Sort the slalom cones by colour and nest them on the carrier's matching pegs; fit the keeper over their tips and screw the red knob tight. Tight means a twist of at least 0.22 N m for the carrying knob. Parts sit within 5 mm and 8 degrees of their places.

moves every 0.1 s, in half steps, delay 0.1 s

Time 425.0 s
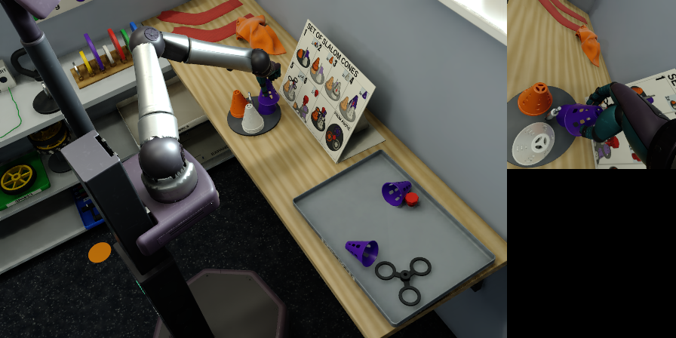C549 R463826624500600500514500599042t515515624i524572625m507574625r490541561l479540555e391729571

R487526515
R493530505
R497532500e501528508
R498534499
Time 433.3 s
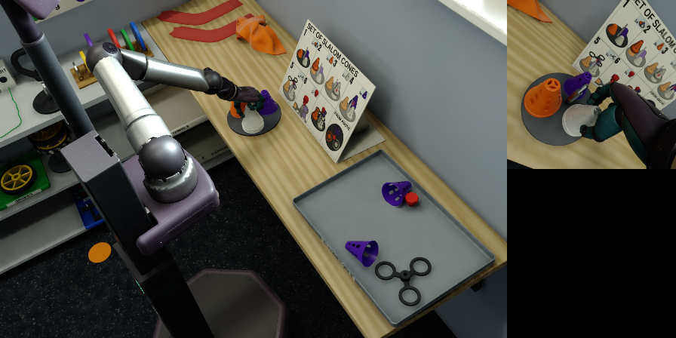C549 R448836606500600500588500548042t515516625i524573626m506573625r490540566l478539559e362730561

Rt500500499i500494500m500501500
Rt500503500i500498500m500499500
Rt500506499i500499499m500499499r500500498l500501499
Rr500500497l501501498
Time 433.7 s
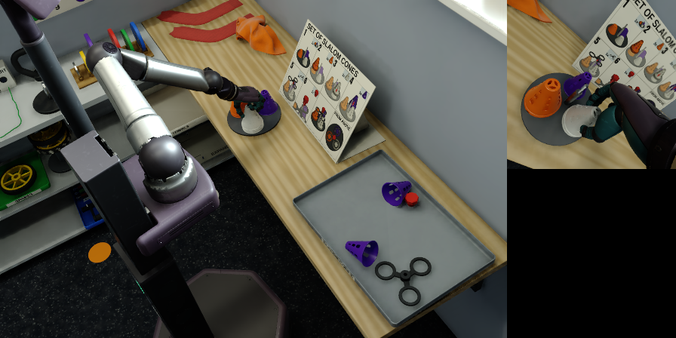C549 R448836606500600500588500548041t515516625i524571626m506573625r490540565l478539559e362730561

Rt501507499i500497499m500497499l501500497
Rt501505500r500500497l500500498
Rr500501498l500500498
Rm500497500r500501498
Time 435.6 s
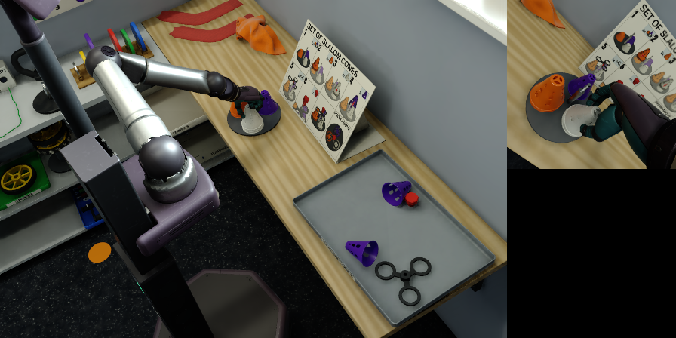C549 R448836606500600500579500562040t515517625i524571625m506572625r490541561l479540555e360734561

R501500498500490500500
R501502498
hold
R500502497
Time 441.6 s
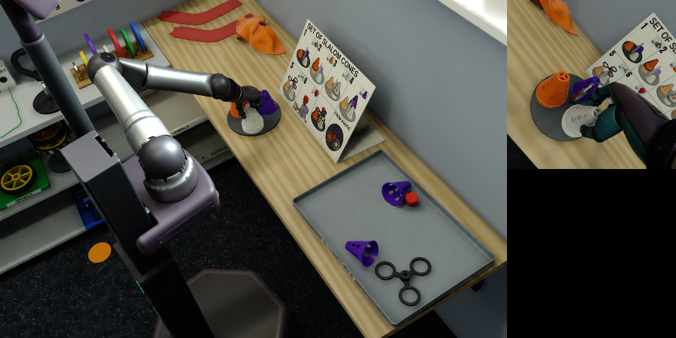C549 R448836606500600500567500574040t515516624i524570625m506572625r490541561l478540555e359740562

R500502497
R500504497500498500500
R500504497
R500504497
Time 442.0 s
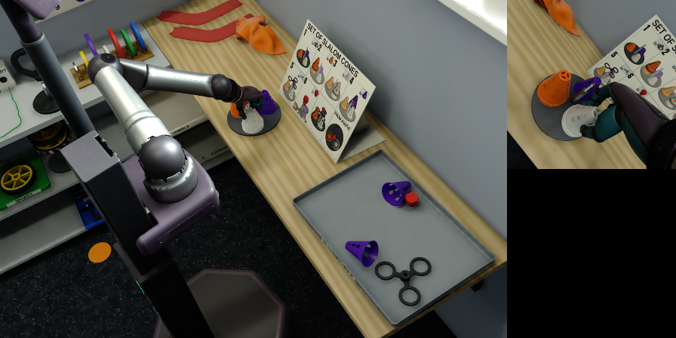C549 R448837606500600500566500575040t515516624i524570625m506572625r490541561l478540555e359741562

R500504497
R500504497e493514499
R500504497e493514499
R500506497e493512499
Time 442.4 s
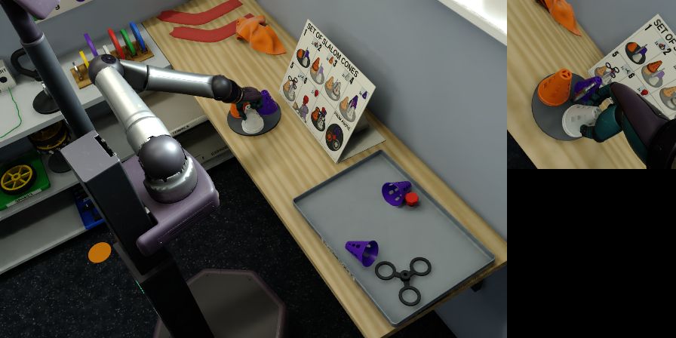C549 R448837606500600500566500575040t515516624i524570625m506572625r490541561l478540555e358742562

Re497506500
R500506497
hold
R500506497
hold
hold
Rt501506500
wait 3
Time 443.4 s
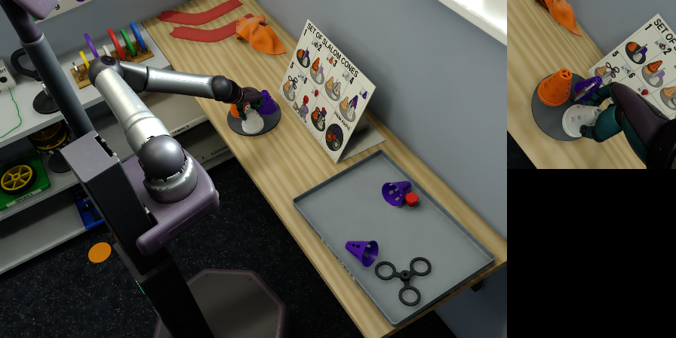C549 R448837606500600500566500575040t515516625i524570625m506571625r490541561l478540555e358743563

R500506497500498500500
R500506497500494500500
R500506497500490500500
R500504497500488500500
R500504497500488500500
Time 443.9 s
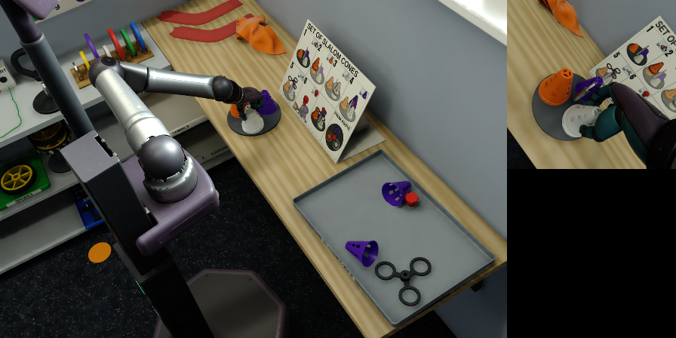C549 R448838606500600500562500578040t516516625i524570625m506571625r490541561l478540555e359744563

R500504497500488500500
R500504497500488500500
R500506497500490500500
R501506496500490500500
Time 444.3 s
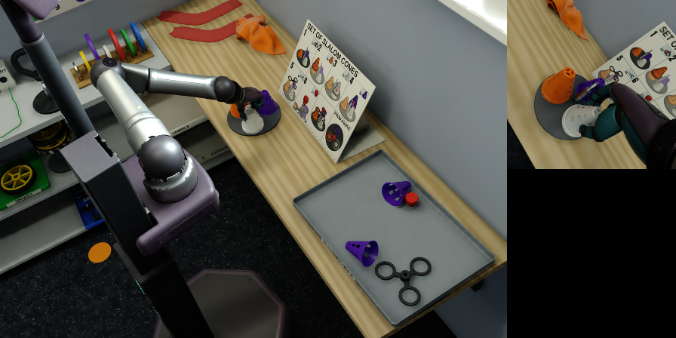C549 R448838606500600500557500582040t517516625i524571625m506571625r490541561l478540555e359745563

R500506494500492500500t498506499m500498500
R498506496500492500500
hold
hold
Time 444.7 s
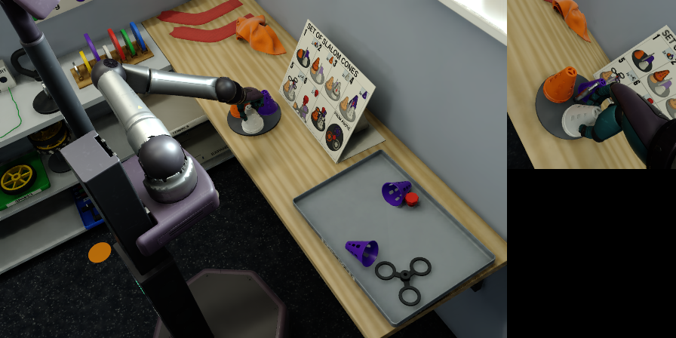C549 R448838606500600500553500584040t517516624i524571625m506571625r490541561l478540555e359746564

hold
R501498498500500500500
Rt496506499
hold
R500500497
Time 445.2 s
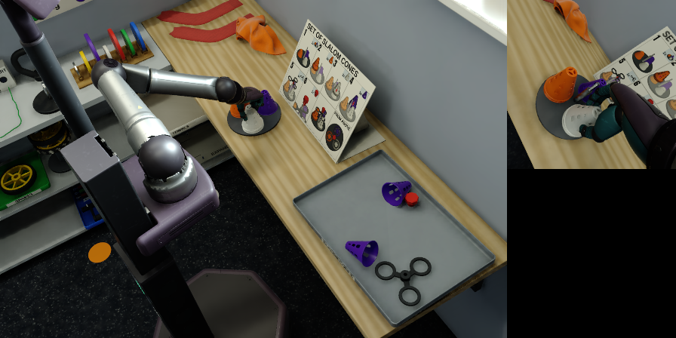C549 R448837606500600500553500585040t515516624i524571625m506572626r490541561l478540555e359746564

hold
Rt500504500i500499500m500498500
Rt500501500i500499500m500499500
Rt500498500i500502500m500501500
Rt500496500i500504500m500504500
Rt500496500i500505500m500505500
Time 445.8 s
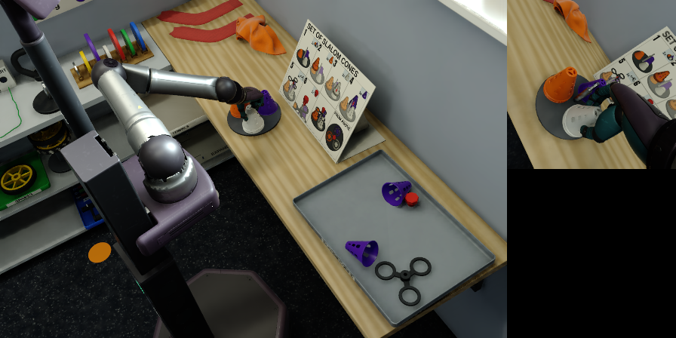C549 R448837606500600500553500585043t514515624i524572626m506573626r490541561l478540555e359746564

hold
Rt501501500i500505500m500504500r500500502l500500501
Rt501503500i500503500l500500502
Rr500500502
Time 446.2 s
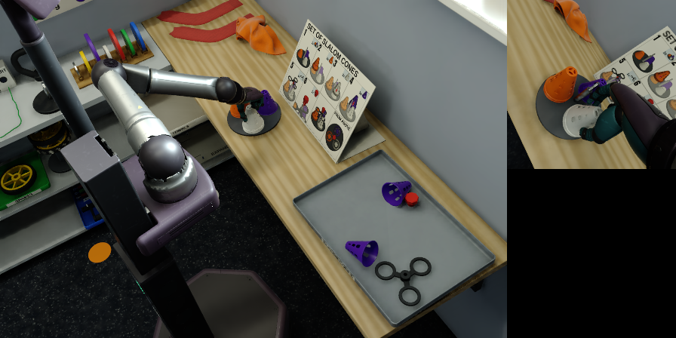C549 R448838606500600500553500585051t514512624i524578626m506578626r490541562l478541556e359746564

Rm500500499r500500502l500500502
Rr500500502
Rr500500502
Rr500500502l501499501
hold
Rt500505500i500494500m500495500l501499501
hold
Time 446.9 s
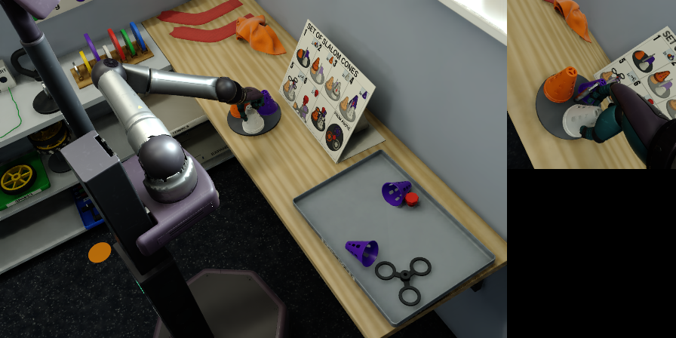C549 R448838606500600500553500585049t515514624i524578626m506579625r490540566l479540559e359746564

Rt500505500i500494500
Rt500499500i500494500m500496500
Rt500504500i499497500m500498500
Rt501513498i499494499m500495499r500500498l500500498
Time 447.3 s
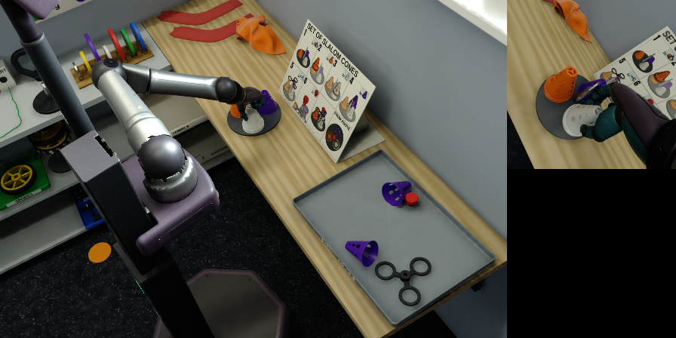C549 R448838606500600500553500585042t515516625i524572626m506574625r490540566l479539559e359746564

Rt502522496i499493498m500494498r500500497
Rt502522495i499491497m500492497l501500497
Rt502522495i499489497m500490497r500500497
Rr500500497l501501498
Rl500500498
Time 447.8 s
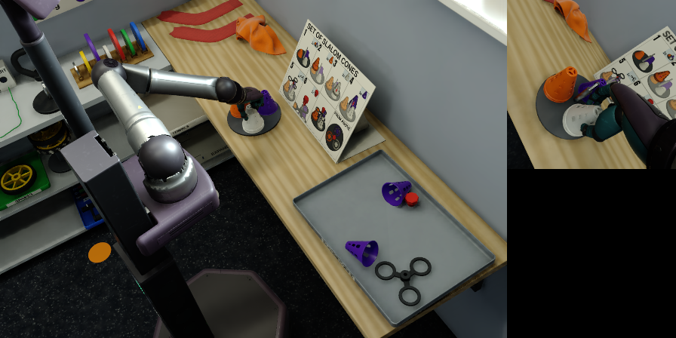C549 R448838606500600500553500585038t515519624i524571625m507573625r490540562l479539556e359746564

Rr500500497l500500498
hold
Rr500501497l500501498
R500502497
R500506497
R500512497r500501498l500501498
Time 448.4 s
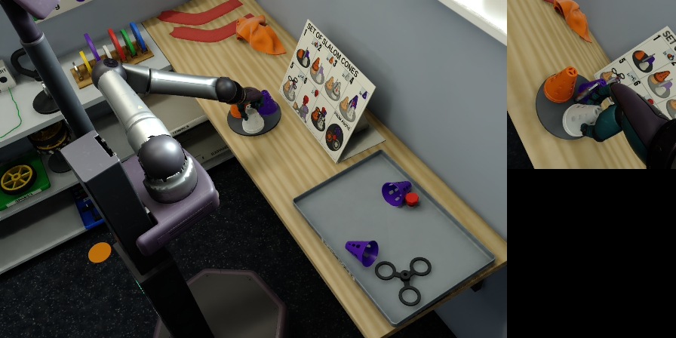C549 R448838606500600500553500585038t515519624i524571625m507573625r490541558l478541553e359746564

R501516498
R501518498
R500518497r499502499
R500520497
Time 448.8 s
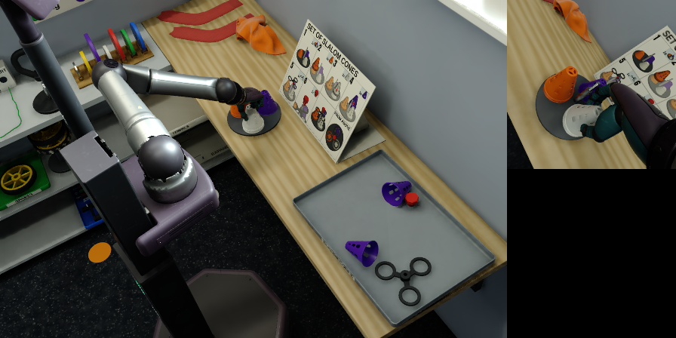C549 R448838606501600500554499584039t515518624i524571625m507573624r490543556l478542551e360747564

hold
hold
R500520497
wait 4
R500522497
hold
R500520497
hold
hold
Rt501515498i499493499m500494499
R501516496t500504500i500498500m500498500
R500514494t500498500i500502500m500502500
R500510494t500497500i500504500m500504500
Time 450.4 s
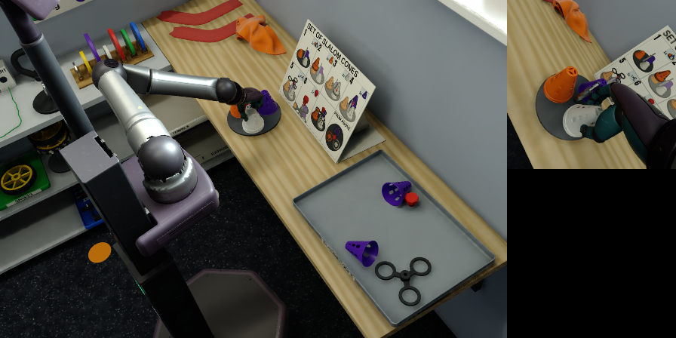C549 R448839606500600500554500584043t515515624i525572625m507574624r489543556l478542551e360747564

R500502494t500498500m500503500
R500496494t500499500
hold
hold
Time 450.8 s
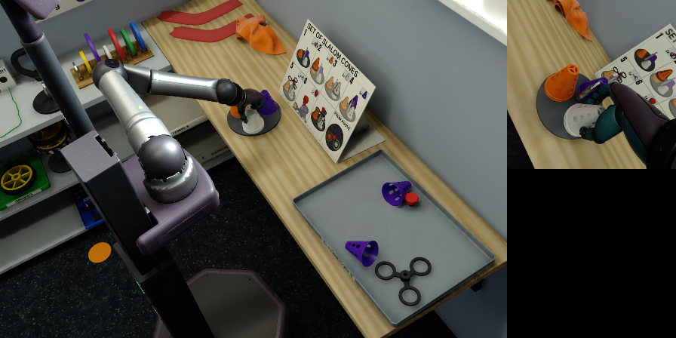C549 R448839606500600500553500585048t515513624i524575625m507577624r489543556l478542551e360747564

Rt500501500
Ri500503500m500501500r500499502l500499501
Ri500504500m500502500r500498504l500499504
Rm500502501r500499503l500499503
Ri499502500r500499506l501499505
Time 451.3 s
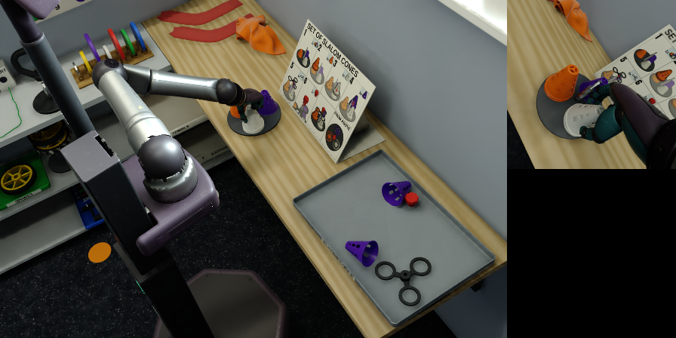C549 R448839606500600500553500585050t515514624i524578625m507578625r490542559l478540554e360747564

Rt500506500i499495500m500496500r500499507l501499506
Ri499495500m500495500l501499505
Rm500495500
Rt500502500i500501500m499500500
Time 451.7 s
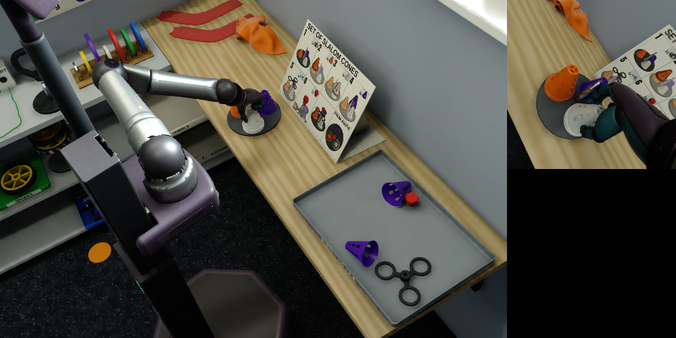C549 R448839606500600500553500585046t515516624i524576625m506577625r490541566l479539560e360747564

Rt500505500i500499500m500499500r500500498l500500499
Rm500499499r500500497l501500497
Ri500498500m500497499
Rr500500497l501500498
Rl500501498
R501500498r500501498
R501502498502502501500
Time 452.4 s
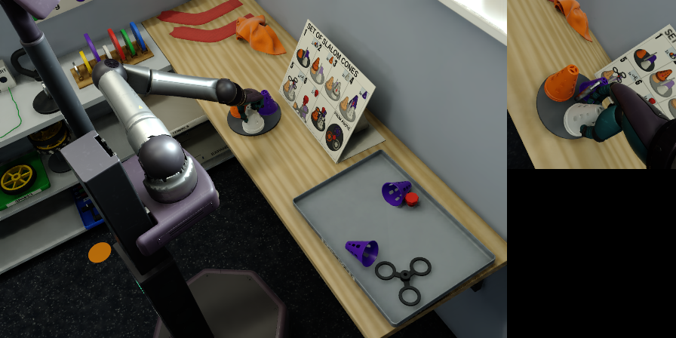C549 R448839606500600500553500585045t515516625i524575625m506577625r490541561l479540555e360747564

R501502498502504501500
R500502497500508500500
R500502497500508500500
R498504499500510500500
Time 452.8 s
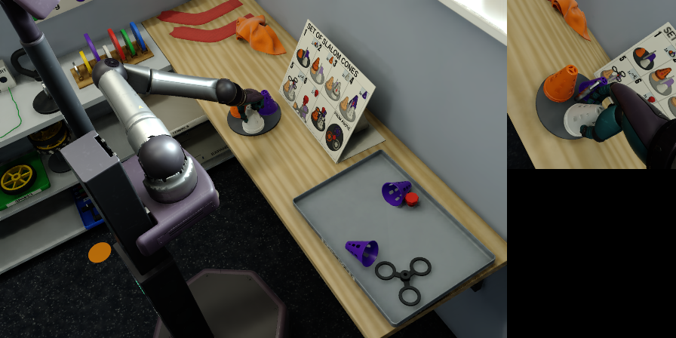C549 R448839606500600500556500583045t514516625i524575625m506577625r490541561l479540555e360746564

R501504498500510500500
R501504498500510500500
R501506498500510500500
R501506498500512500500e493502496
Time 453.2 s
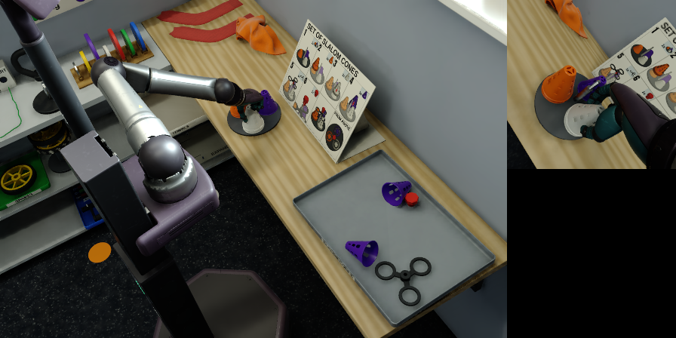C549 R448839606500600500561500579045t514516625i524575625m506576625r490541561l479540555e360744564

R501506498500512500500
R501506498500510500500t502506499m500499500
hold
R501504498500504500500
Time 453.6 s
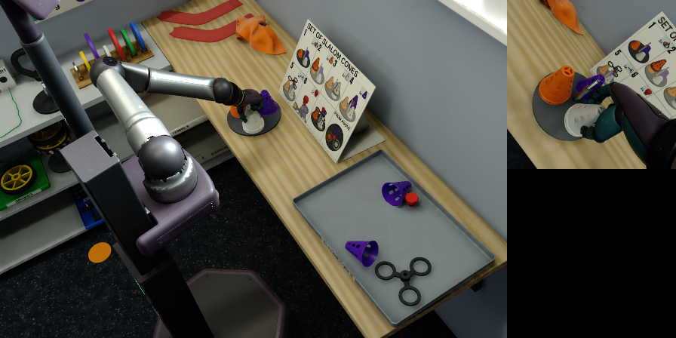C549 R448840606499600500565500576046t513515624i524575625m506577625r490541561l479540555e359744563

R500504497
Rt503506500m500498500
hold
hold
R501504498500502500500
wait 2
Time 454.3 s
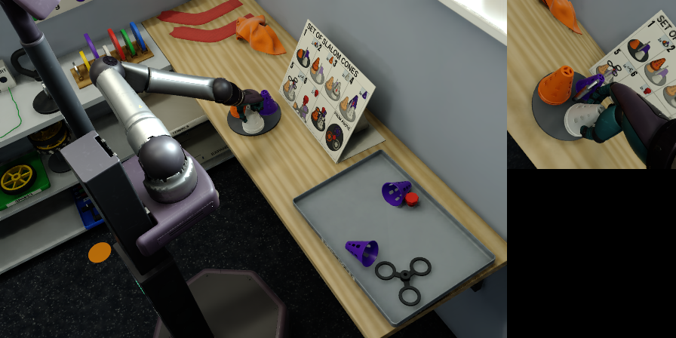C549 R448840606500600500566500575046t514515624i524575625m507577625r490541561l479540555e359743563

hold
hold
R500504500500502500500
R500504500500506500500
R500504500501510498500
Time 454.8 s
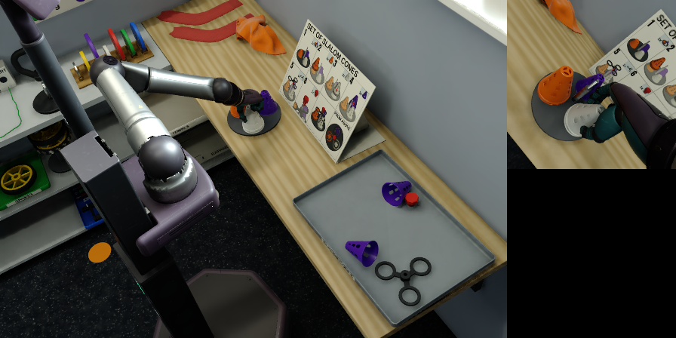C549 R448840606500600500567500574046t514514624i524575625m507577625r490541561l479540555e359743563

R500504500501512498500
R500504500500512500500
R501504498500512500500
R500504497500512500500
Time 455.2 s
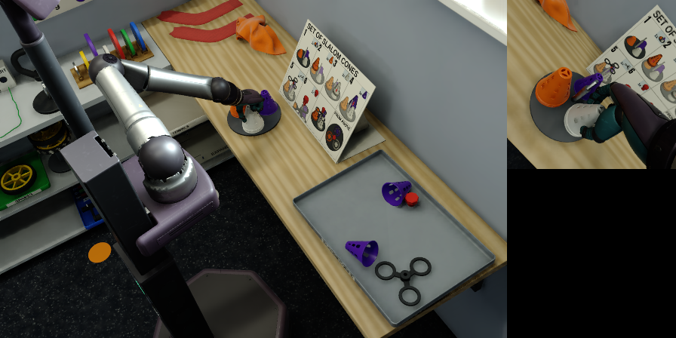C549 R448840606500600500572500569047t514514624i524575625m507577625r490541561l479540555e360740563

R500506497500512500500
R500506497500512500500
R500506497500512500500
R500506497500510500500
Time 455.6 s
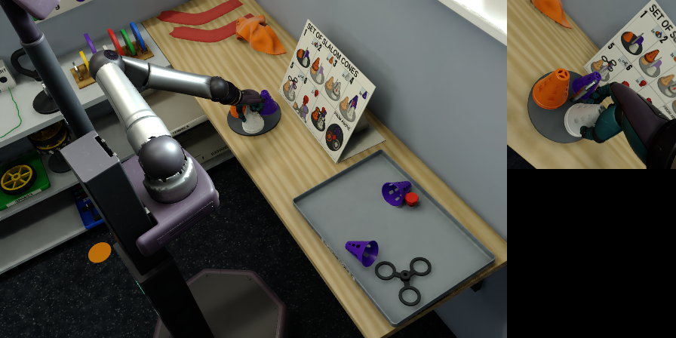C549 R448840606500600500577500564047t514514624i524575625m507577625r490541561l479540555e361737563

R500506497498508499500
R500506497500506500500
R500506497500504500500
hold
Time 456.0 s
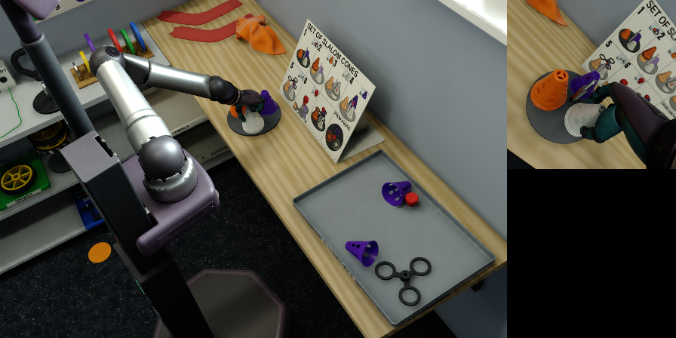C549 R448840606500600500579500561047t514514624i524575625m507577625r490541561l479540555e362735563

hold
R500504497
R500502497
R500500497
R501496496
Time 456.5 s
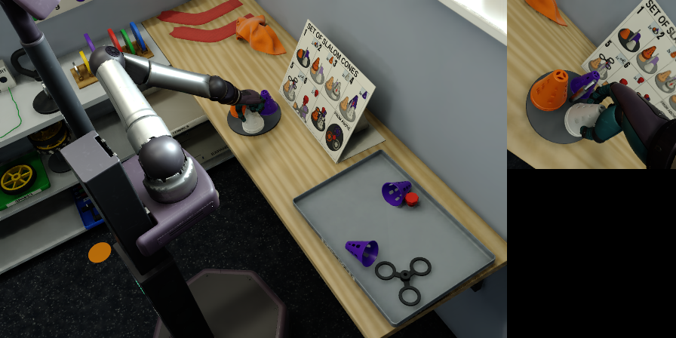C549 R448840606500600500579500561047t514514624i524575625m507577625r490541561l479540555e363734563

R500496497500500500500
R500494497500498500500
R500496497500494500500e490512499
R500496497500492500500e487520499
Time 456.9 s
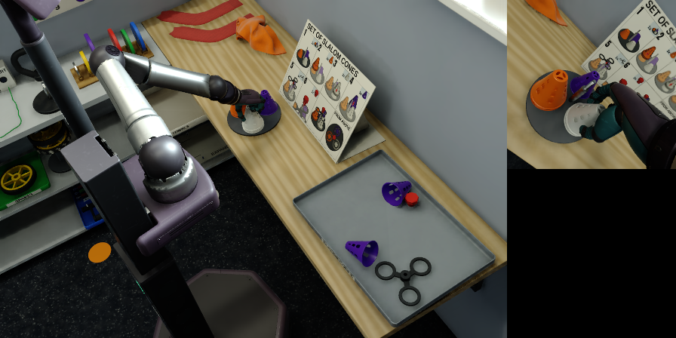C549 R448840606500600500578500562047t516515624i524576625m506578625r490541561l479540555e362734563

R501498496500490500500e487522499
R500498497t501505500m500498500
Rt500502500i500499500m500499500
R501498498500498500500t500499500i500501500m500501500
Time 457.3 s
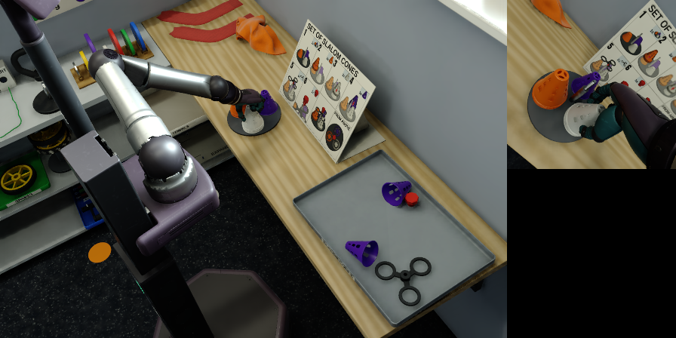C549 R448839606500600500576500565047t516514625i524576625m506578626r490541561l479540555e361737563

Rt500497500i500503500m500503500
Rt500495500i500505500m500505500
Rt499493500i500508500m500507500r500500502l500500502
Rt499496500m500505500r500499503l500499502
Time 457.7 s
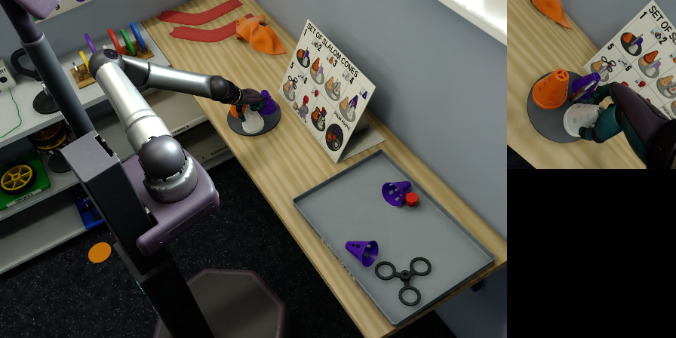C549 R448839606500600500575500566057t516510625i524581626m507583626r490541561l478540556e361737563

Rl501499503
Rr500499503
Rr500500502l500500502
hold
Rr500500501l500500501
hold
